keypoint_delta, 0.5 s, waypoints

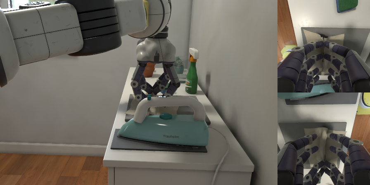R 68 330 1015, 0 100 0, -100 0 2, 47, tips 30 -37 235, 29 36 235, -29 36 235, -29 -36 234. L 70 331 1166, 0 100 0, 100 0 -2, 0, tips 29 12 233, 29 -12 232, -29 -12 232, -29 12 232. Camera 1201, 1 29 96, 100 -2 0

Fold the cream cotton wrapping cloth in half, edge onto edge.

R491507501496500499505500499t500501500i500500500m500500500r500499500 Lt500482492i500525488m500525488r500475488
